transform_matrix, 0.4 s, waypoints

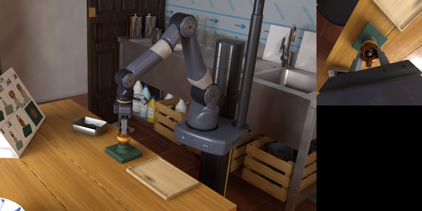R 470 -160 121, 0 0 -100, 74 67 0, 45. Camera 1556 733 786, -77 -52 -36, -57 82 6
matrix: -0.668 0.744 0.000 0.470 0.744 0.668 -0.001 -0.160 -0.001 0.000 -1.000 0.121; gripper: 0.045

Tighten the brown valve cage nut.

matrix: 0.162 0.987 -0.001 0.469 0.987 -0.162 -0.001 -0.159 -0.001 -0.001 -1.000 0.120; gripper: 0.036
